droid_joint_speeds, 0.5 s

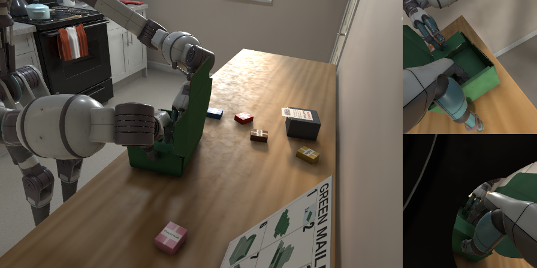R joints 57 26 -24 68 92 -95 -79, 738 -174 940, -5 32 -95, -13 94 32, 47, tips 21 23 153, 30 91 155, 6 91 154. L joints 64 31 -57 84 79 -71 -48, 705 66 877, 0 7 -100, -8 99 7, 105, tips 21 5 154, 30 -120 155, 6 -121 154. Torso joints 537. Base. Camera 1086 -780 1416, -29 80 -52, 92 38 7

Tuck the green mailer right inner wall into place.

[0.05, 0.02, -0.17, 0.17, -0.26, 0.01, 0.17, 0.63, 0.001, 0.003, 0.000, 0.000, 0.000, 0.000, 0.000, 0.000, 0.000, 0.00, 0.00, 0.00, 0.00, 0.00, 0.00, 0.00, 0.11, 0.000, 0.000, 0.000, 0.000, 0.000, 0.000, 0.000, 0.000, 0.000, 0.000, 0.000, 0.000, 0.000]
